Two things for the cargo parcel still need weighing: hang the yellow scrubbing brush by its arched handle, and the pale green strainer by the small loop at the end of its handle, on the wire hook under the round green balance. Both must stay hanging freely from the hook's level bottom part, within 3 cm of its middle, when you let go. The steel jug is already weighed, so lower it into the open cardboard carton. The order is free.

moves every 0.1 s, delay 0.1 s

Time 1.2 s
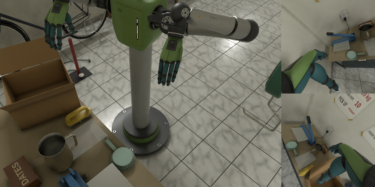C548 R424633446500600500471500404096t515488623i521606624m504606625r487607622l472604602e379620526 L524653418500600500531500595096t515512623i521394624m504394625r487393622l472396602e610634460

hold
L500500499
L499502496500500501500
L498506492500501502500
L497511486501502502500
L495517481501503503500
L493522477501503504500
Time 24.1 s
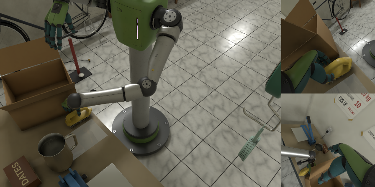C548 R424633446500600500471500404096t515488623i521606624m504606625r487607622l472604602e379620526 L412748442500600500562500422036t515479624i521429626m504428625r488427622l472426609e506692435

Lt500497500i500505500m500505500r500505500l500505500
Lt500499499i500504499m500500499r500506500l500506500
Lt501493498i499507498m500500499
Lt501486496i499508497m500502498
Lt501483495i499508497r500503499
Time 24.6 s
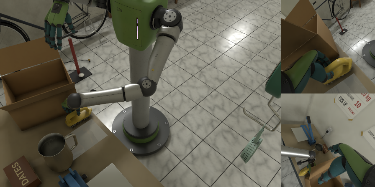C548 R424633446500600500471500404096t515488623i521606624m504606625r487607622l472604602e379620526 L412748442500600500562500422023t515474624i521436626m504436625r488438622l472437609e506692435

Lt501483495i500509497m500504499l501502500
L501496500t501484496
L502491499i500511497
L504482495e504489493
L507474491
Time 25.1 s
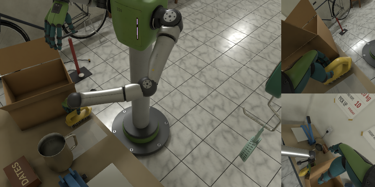C548 R424633446500600500471500404096t515488623i521606624m504606625r487607622l472604602e379620526 L412746442500600500562500422021t516473624i521436625m504437625r487439622l473440609e507691434

L512470486
L516469483
L515474483
L510482487
L505491493
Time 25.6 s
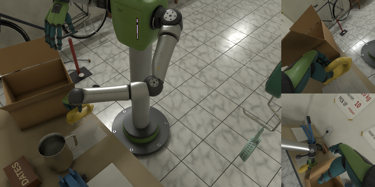C548 R424633446500600500471500404096t515488623i521606624m504606625r487607622l472604602e379620526 L419731434499600499562500422021t516473624i521436626m504437625r487439622l473440609e514684428

hold
hold
Lt499484495i500510497
hold
L500499500
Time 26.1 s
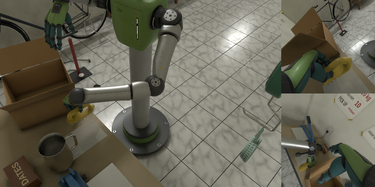C548 R424633446500600500471500404096t515488623i521606624m504606625r487607622l472604602e379620526 L420729432500600500562500421021t516473624i521436626m504437625r487439622l473440609e514683428

L503497499502500501500
L508495499504499502500
L514492499508497503500
L519488501512496505500
L527484500516495506500e535508497
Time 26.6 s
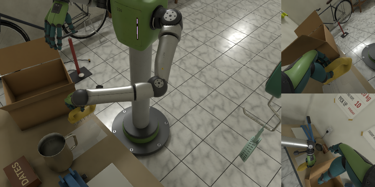C548 R424633446500600500471500404096t515488623i521606624m504606625r487607622l472604602e379620526 L423727432497600506563507423021t515473624i521436626m504437625r487438622l473440609e519684427

L534480499520494507500e543510499
L539478499522493508500e547513502
L541478499523493508500e548513506
L542478496524493507500e546511508
L542478492524492507500e544509510
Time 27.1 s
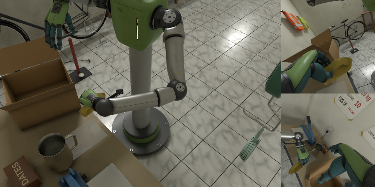C548 R424633446500600500471500404096t515488623i521606624m504606625r487607622l472604602e379620526 L442716434480589540568542440021t515473624i521436626m504437625r487438622l473440609e543690428

L544479490524491506500e546507513
L546480491524490505500e546505515
L545480492524489504500t500485496r501504498e546505519
L543481491523489504500e541511524
L543483489522488503500e538515529
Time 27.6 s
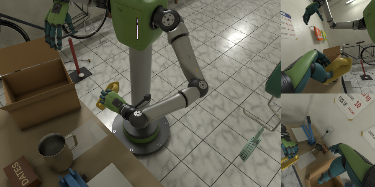C548 R424633446500600500471500404096t515488623i521606624m504606625r487607622l472604602e379620526 L465703430461561569569569479021t515473624i521437626m504437625r488439622l473440609e568694436

L544486487522487502500i499509498r500502499e536515533
L545488486521486502500e535514536
L545490485520485501500e533513539
L545490485520484500500e530513542
L544490486520483500500e525514544
